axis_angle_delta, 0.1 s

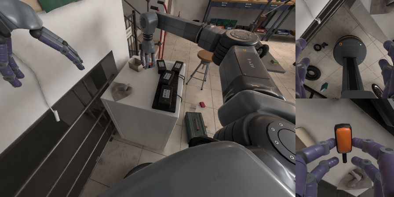R 720 -356 982, 2 1 -100, -99 10 -2, 27, tips 22 -24 176, 22 22 176, -22 23 176, -22 -23 176. L 525 104 1216, 0 0 -100, 0 -100 0, 151, tips 22 88 176, 22 -88 176, -22 -88 176, -22 88 176. Head -28 50. Camera 117 -36 1423, 56 -30 -77, -47 -88 0

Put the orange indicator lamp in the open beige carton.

right position: 1.6 0.1 0.4; rotation: 0.19 -0.27 -0.94 7.8; gripper: 1.2; thumb: 0.0 1.4 -0.5; index: 0.0 -1.9 -0.7; middle: 0.0 -1.7 -0.6; ring: 0.0 1.8 -0.7
left position: 0.0 0.0 0.0
